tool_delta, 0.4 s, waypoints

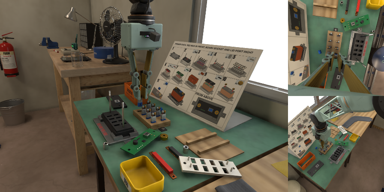R -7 228 669, 1 100 0, -88 1 -48, 15. Camera 325, 1 34 94, 100 -2 0

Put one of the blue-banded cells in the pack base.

R510552472499499500494
